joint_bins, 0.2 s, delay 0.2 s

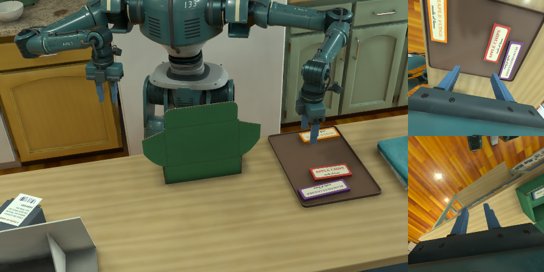R joints 69 55 -66 137 81 -102 78, 328 -190 1042, 10 0 -100, 0 100 0, 35. L joints 55 85 -59 103 87 -87 -53, 382 464 997, 0 -1 -100, 94 34 0, 70. Torso joints 466. Base. Camera 1703 409 1938, -79 -16 -59, -17 98 -4

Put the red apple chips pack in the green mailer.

128 128 128 128 128 128 128 81 128 121 129 106 126 129 112 163 128 128 128 128
